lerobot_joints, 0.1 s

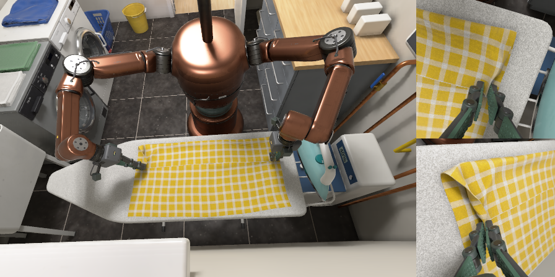R joints 129 85 -123 77 -30 77 1, 666 -324 915, 0 53 -85, 0 85 53, 2. L joints 138 71 -120 85 -56 81 29, 654 257 909, 0 -1 -100, 0 100 -1, 11. Torso joints 163. Camera 964 22 1730, -45 -5 -89, 3 100 -7
{"right_j1.pos": 128.8, "right_j2.pos": 85.4, "right_j3.pos": -122.6, "right_j4.pos": 76.8, "right_j5.pos": -30.1, "right_j6.pos": 77.5, "right_j7.pos": 0.6, "right_grip.pos": 2, "left_j1.pos": 138.2, "left_j2.pos": 71.1, "left_j3.pos": -119.8, "left_j4.pos": 84.8, "left_j5.pos": -56.4, "left_j6.pos": 81.5, "left_j7.pos": 29.2, "left_grip.pos": 8, "t1.pos": 163.1}

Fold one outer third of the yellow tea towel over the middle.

{"right_j1.pos": 127.9, "right_j2.pos": 85.9, "right_j3.pos": -122.5, "right_j4.pos": 74.2, "right_j5.pos": -30.0, "right_j6.pos": 79.5, "right_j7.pos": -1.6, "right_grip.pos": 0, "left_j1.pos": 138.2, "left_j2.pos": 69.8, "left_j3.pos": -119.5, "left_j4.pos": 84.6, "left_j5.pos": -56.2, "left_j6.pos": 81.6, "left_j7.pos": 30.4, "left_grip.pos": 24, "t1.pos": 163.1}
